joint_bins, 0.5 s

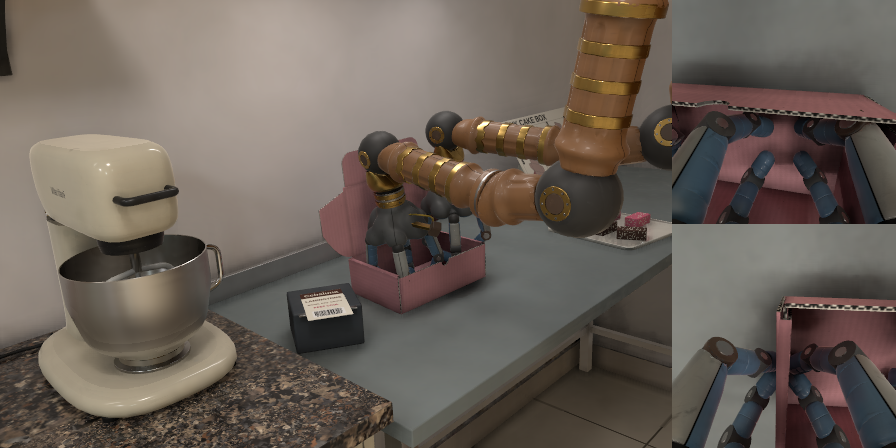R joints -78 20 68 89 -23 -98 -30, 558 -18 896, -1 -8 -100, 77 63 -5, 12, tips 0 -17 172, 16 2 171, 3 14 171, -15 -3 171. L joints 11 4 -18 95 13 -99 -42, 560 138 887, -3 -19 -98, -63 76 -13, 40, tips 0 30 179, 30 0 179, 0 -30 179, -30 0 179. Torso joints 605. Base. Camera -216 995 1351, 73 -63 -27, -67 -74 -8

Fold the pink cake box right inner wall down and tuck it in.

127 127 128 149 137 112 123 0 128 128 129 129 129 129 129 129 129 126 127 129 128 128 128 128 128 128 128 59 128 128 128 128 128 128 128 128 128 128 128 128 128 128 128 128
